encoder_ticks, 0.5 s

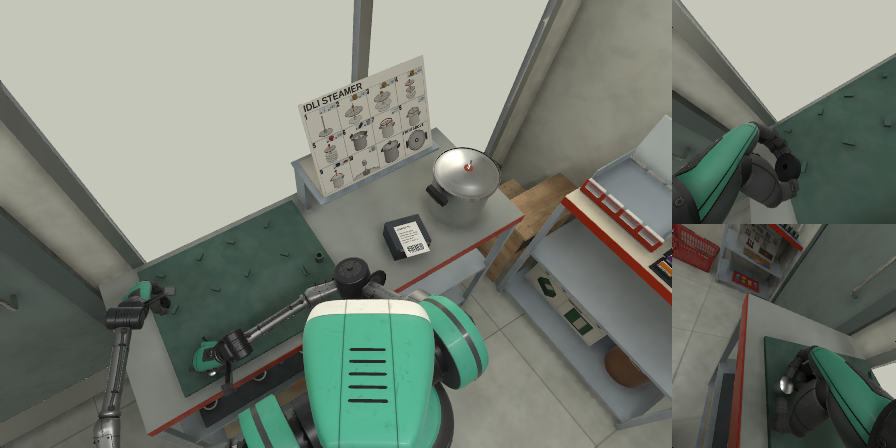R joints 77 -10 -93 81 46 -58 41, 365 287 7, 0 0 -100, 51 86 0, 16, tips 17 25 106, 17 68 108, 6 44 74, -10 41 66, -22 39 59. L joints 86 76 -73 104 78 -59 33, 555 321 156, -1 -17 -98, -100 1 1, 35, tips 15 -21 124, 24 -71 125, 6 -71 126, -10 -43 56, -22 -42 51. Torso joints 231. Base. Camera -74 149 1252, 46 -28 -84, -52 -85 0
2924,1930,991,2974,2576,1387,2509,16,17,25,106,17,68,108,6,44,74,-10,41,66,-22,39,59,3022,2909,1218,3233,2936,1376,2424,35,15,-21,124,24,-71,125,6,-71,126,-10,-43,56,-22,-42,51,231,0,0,2048

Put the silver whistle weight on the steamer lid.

2923,1931,990,2974,2576,1387,2508,7,17,30,107,18,59,108,6,44,74,-10,40,65,-21,39,59,3076,2762,1215,3353,2692,1018,2988,20,16,-32,122,23,-65,124,6,-66,124,-10,-44,55,-22,-42,51,231,0,0,2048
